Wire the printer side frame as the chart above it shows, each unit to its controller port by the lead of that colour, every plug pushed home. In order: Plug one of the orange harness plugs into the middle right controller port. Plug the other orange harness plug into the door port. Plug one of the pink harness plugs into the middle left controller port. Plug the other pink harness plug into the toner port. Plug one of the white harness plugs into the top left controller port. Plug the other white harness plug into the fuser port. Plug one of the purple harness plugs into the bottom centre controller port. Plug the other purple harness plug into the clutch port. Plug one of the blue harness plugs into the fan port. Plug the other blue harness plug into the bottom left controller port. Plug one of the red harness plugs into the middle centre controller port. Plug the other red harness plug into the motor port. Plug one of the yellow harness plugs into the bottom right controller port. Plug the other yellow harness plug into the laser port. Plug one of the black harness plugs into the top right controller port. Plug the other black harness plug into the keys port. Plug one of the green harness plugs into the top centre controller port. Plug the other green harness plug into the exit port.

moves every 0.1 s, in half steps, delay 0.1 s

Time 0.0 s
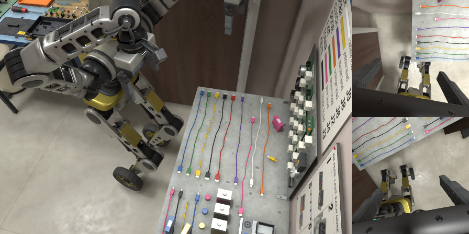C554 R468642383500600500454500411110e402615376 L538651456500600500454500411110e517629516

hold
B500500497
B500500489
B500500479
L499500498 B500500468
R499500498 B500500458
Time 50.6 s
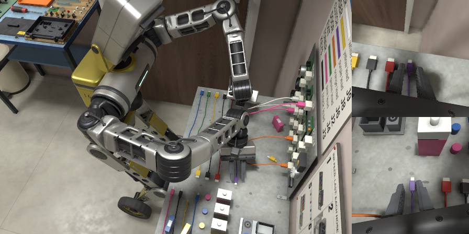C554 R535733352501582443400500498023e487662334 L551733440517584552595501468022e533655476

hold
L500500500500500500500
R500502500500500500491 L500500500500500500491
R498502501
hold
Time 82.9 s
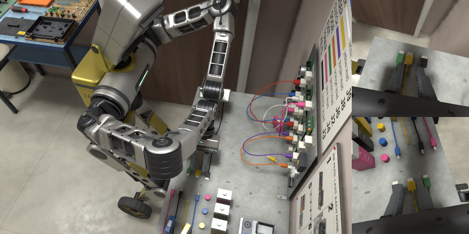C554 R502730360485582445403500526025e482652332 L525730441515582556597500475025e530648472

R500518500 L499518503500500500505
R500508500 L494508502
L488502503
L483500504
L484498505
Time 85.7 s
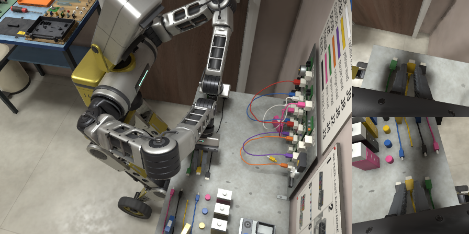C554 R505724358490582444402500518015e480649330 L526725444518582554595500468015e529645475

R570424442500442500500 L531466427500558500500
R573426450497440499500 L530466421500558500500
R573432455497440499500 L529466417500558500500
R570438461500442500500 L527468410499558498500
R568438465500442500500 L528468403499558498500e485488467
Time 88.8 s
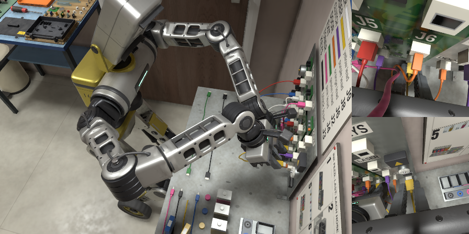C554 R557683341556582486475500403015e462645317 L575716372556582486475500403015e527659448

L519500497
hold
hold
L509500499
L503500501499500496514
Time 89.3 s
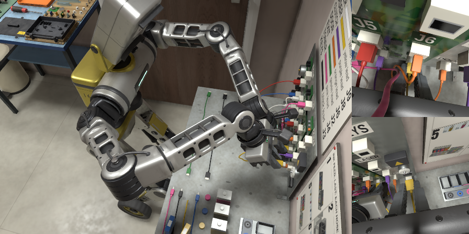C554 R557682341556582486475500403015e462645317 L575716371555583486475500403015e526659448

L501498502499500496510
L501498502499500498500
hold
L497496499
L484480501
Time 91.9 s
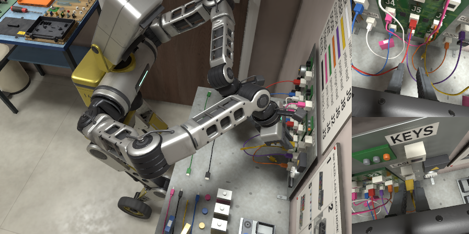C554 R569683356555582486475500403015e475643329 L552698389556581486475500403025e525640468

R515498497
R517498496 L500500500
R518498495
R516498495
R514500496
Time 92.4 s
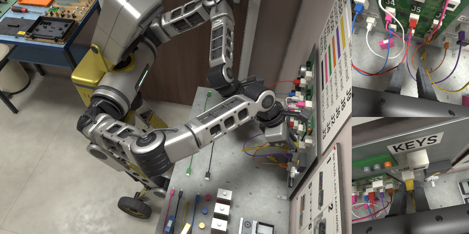C554 R571683356554583486475500403015e477644331 L552698389556581485475500403025e525640468

hold
hold
R508500497
R502498499499500496515
R502498499501500497510
R498500501499500498500
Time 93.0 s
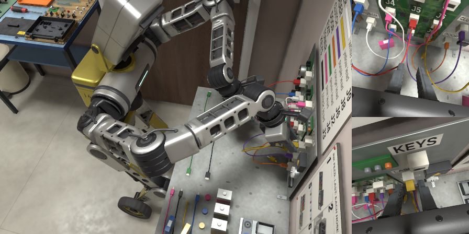C554 R571683356555582486475500403030e477644331 L552698389556581486475500403025e525640468

hold
R497498499
R485478503
R468460506500502500500 L497502507500498500500
R446468502500514500500 L486512530500486500500
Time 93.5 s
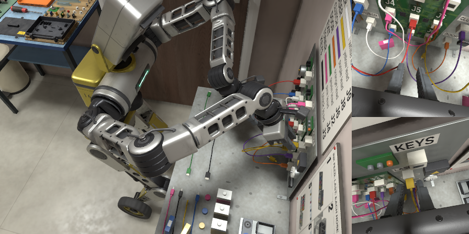C554 R569680356556582485475500403025e476643330 L552698389556581486475500403025e525640468

R431494493500528500500 L477524556500472500500
R422528479500542500500 L472532578500458500500
R418552473501552502500 L472536592500450500500
R414564475501556502500e479490490 L471538595500446500500
R413566480501556502500 L470538596501444502500
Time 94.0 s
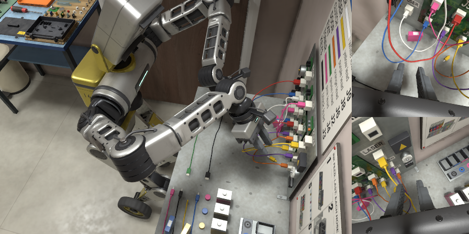C554 R549685352548582468444500417025e467638325 L546705407558581504508500400025e525639472

R415564484500554500500 L469534592501444502500
R420562488500556500500 L473532587501444502500
R428560492501556502500 L475528576500444500500e501502509
R434558498501556502500 L477526567500446500500
R440554503501556502500 L480522556501446502500
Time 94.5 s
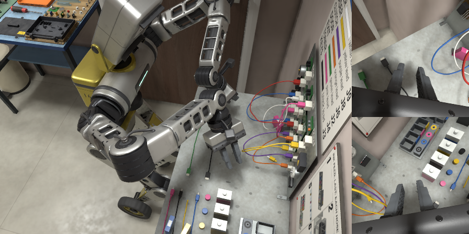C554 R528701349526582449411500455025e467638325 L539714430548582532556499417025e526640477

R447550511501556502500e533508524 L484520549501444502500
R454548518500554500500 L487516539500444500500
R458546523500554500500 L489514531500446500500
R463544527500552500500 L489514524500450500500
R469542530500546500500 L489516519500454500500
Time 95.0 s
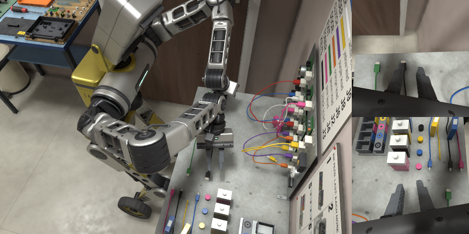C554 R515714353498582443400500504025e475641331 L535719441527582551589500454025e528643478

R478542524500534500500 L490522511500468500500
R488538515500520500500 L494526506500482500500
R496524505 L498518501500492500500
hold
hold
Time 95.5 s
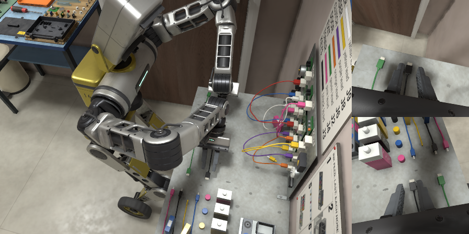C554 R511723358486582444403500525025e482647335 L533724444515582556597500474025e530647478

R500500500
R500502500 L500502500
R500514500 L500514500
R499528498 L501528502
R499540498 L501540502500498500500e507518488
R499544498 L499542503e507518488
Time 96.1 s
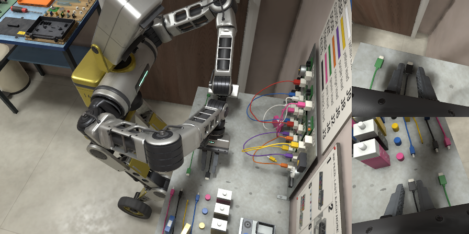C554 R511727357486582444403500525025e483648335 L534727444515582556597500474025e531648477

R501534497 L499532503e505514492
R500520500 L501518502
hold
L500502500
R500500500501498502475 L500500500500500500475
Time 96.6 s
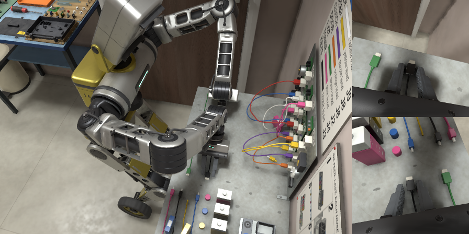C554 R511733357486582444403500525025e485652335 L534733444515582556597500475025e532651475

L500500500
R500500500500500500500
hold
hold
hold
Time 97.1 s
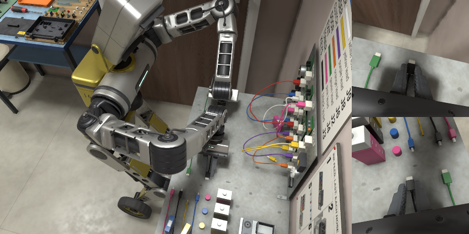C554 R511733357486582444403500525018e485653335 L534733444515582556597500475015e532651475

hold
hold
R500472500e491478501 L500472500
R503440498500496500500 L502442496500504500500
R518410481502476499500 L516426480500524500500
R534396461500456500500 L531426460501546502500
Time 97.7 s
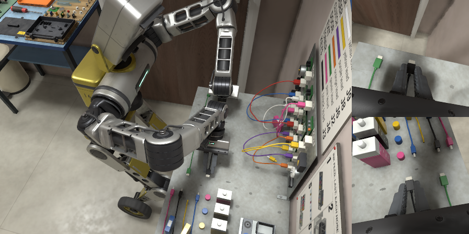C554 R512725357488582444402500521015e483648335 L534725443516582555596500472015e530648477

R542390451500446500500 L538422444500556500500
R544390454500442500500 L534418439500558500500
R546394458498440501500e433466467 L532420432500560500500
R551402462497440499500e440474470 L531426420500560500500
R555408464499442498500e448488472 L532436410500560500500
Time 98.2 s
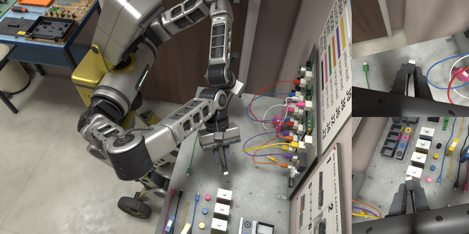C554 R523696345517582446405500470015e466637325 L543705427541582540569500428015e526639475

R558414464500442500500e455498472 L533442400499560498500
R559422466498440501500e465504475 L531448394499560498500
R560430468498440501500e473510477 L528452389500560500500
R560442468500440500500e482514480 L522460380500560500500
R563450468499440498500 L519466373500560500500
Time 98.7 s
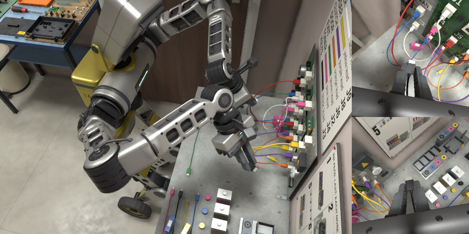C554 R538675336542582462433500425015e455636319 L551690400556582513522501402015e522636466

R560456475499440498500 L523470370499560498500
R555468486500444500500 L532478381499558498500
R548502504500460500500 L558494424499540498500
R540536524499480498500 L579508467498520501500
R532550534499492498500 L575512494498508501500
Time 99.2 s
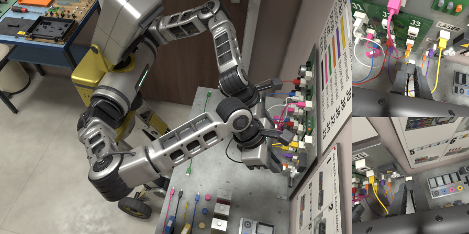C554 R553669332555582485473500404015e457641316 L560684372556582487477501403015e521641451

R522546531 L552510502
R509528518 L524506504
R503510508 L508504502
hold
hold
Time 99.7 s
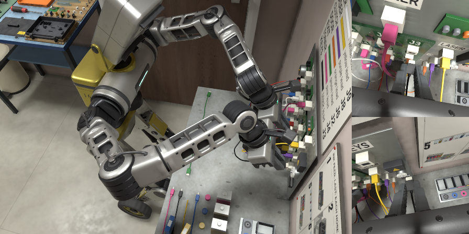C554 R557677338556582486475500403015e461644317 L570686372555582486474500403015e523645450

hold
L510500501
L522500500
L522502497
L517500496
L514498496499500498500
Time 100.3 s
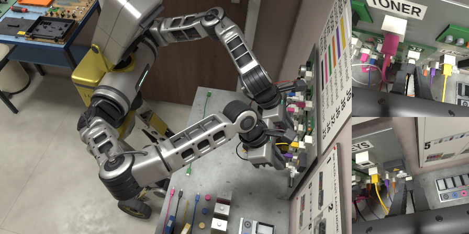C554 R557677338556582486474500403015e461644317 L573686372555582486475500403015e523647449

L515500497
L518500498
L518498498
L518498498
hold
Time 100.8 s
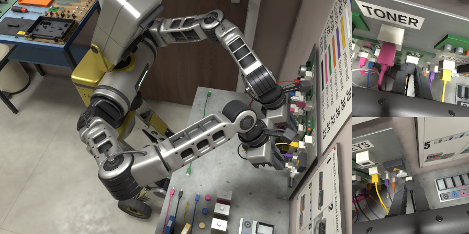C554 R557677338556582486474500403015e461644317 L575686371555583486475500403015e522648447

L515500497
hold
hold
L508500502
L504500502499500496515
